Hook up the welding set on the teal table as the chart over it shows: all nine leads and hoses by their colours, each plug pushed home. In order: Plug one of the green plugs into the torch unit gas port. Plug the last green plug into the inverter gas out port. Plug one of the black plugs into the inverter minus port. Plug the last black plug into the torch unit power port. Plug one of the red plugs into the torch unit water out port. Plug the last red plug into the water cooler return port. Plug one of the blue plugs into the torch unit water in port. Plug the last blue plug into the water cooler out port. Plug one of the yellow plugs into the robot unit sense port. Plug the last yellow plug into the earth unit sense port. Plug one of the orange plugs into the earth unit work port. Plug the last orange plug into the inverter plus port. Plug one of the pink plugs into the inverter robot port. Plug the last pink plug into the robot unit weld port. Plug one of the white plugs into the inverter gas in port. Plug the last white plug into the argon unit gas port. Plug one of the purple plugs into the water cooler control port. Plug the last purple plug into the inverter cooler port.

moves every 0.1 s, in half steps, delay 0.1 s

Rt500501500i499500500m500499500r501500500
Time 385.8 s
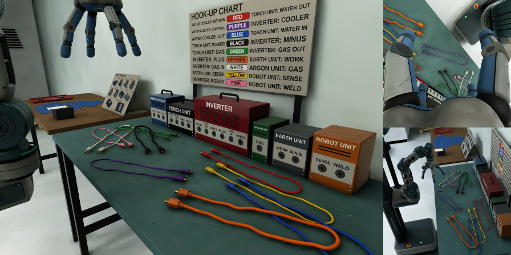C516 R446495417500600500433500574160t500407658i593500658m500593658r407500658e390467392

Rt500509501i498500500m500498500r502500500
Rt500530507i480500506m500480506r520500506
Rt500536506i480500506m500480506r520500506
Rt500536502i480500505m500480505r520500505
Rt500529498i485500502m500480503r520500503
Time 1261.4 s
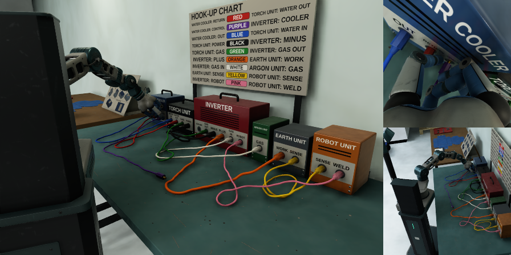C516 R456581588555577532551499414029t500475657i488500628m500523657r523500597e396501508

hold
Rt500497503
Rt500497503
R501504501
hold
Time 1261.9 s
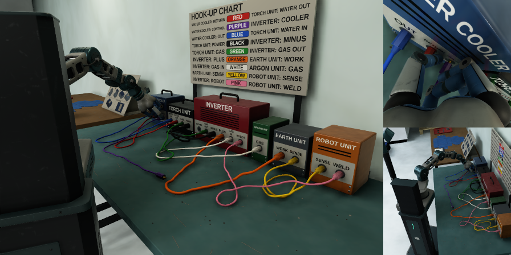C516 R455581589555577533551500414028t500475660i488500628m500522657r523500597e396501508

Rt500496500
R499502499499498499500t500495499
R491498492499494499500t500495498
R481498488499486501500t500496498
R476504484499480501500t500499498
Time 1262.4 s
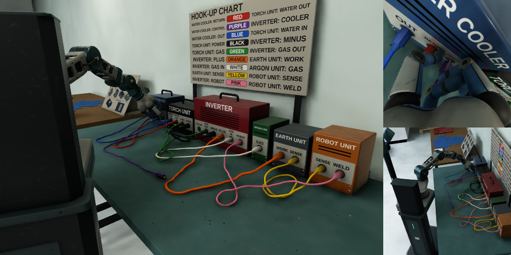C516 R454580587553577535555499417031t500471657i488500628m500522657r523500597e396498506

R481510486500480500500t500502500
R485516490504486496500t500505502
R491512492505492494500
hold
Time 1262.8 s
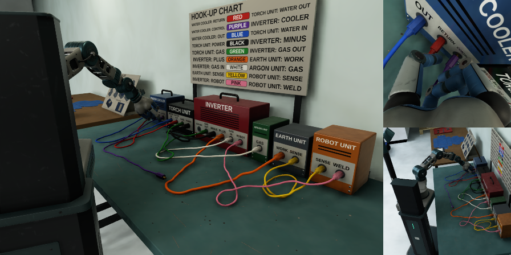C516 R451583585551576541563499423028t500474658i488500628m500522657r523500597e395495503

R500500500501500499500
Rm500501500
hold
R500500500
R500500500
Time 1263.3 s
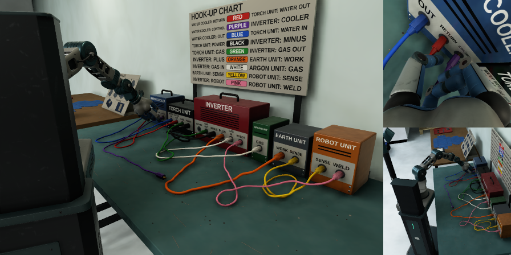C516 R450583585552574542564499423027t500476659i488500628m500522657r523500597e394495503

R497498500
R497498500503500500500
hold
R500500500500500500500
hold
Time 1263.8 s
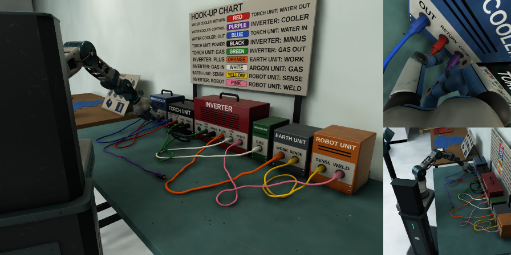C516 R450583585552574543564500423027t500476659i488500628m500522657r523500597e394495502

hold
Rt500508501m500493499
hold
Rt500510499m500492498
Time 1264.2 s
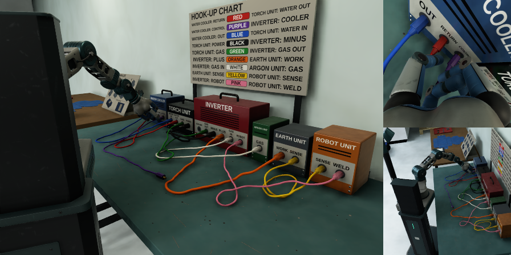C516 R450583585552574543564500423020t500480660i488500628m500519657r523500597e394495503

Rt500509498m500492498
Rt500506498m500491497
Rt500504498m500491497
Rt500505497m500491496
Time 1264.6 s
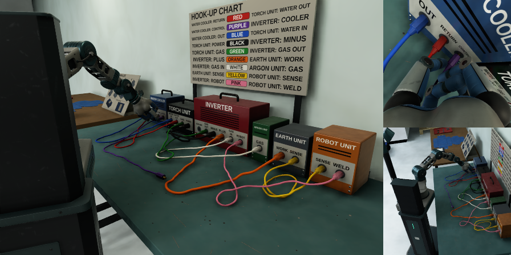C516 R450583585552574543564500423008t500488659i488500628m500515656r523500597e394495503

Rt500507496
Rt500509496
Rt500510496
Rt500511495
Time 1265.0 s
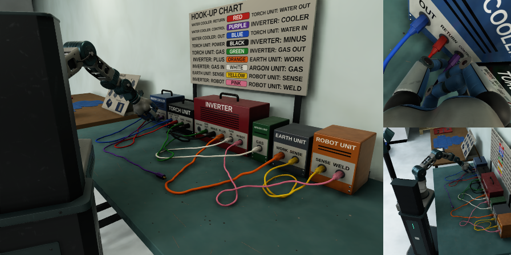C516 R450583585552574543564500423005t500490658i488500628m500514656r523500597e394495503

hold
hold
R507496498
R513494498
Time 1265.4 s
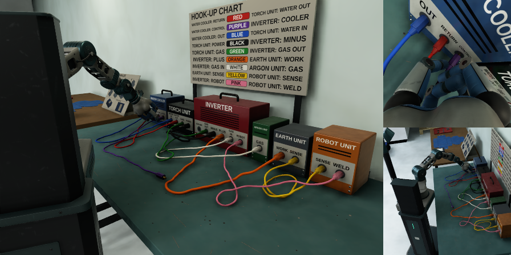C516 R450583585552574543564500423005t500492657i488500628m500515657r523500597e393495503

R514494499
R517492502
R520494505t500497501
R523496504t500495501
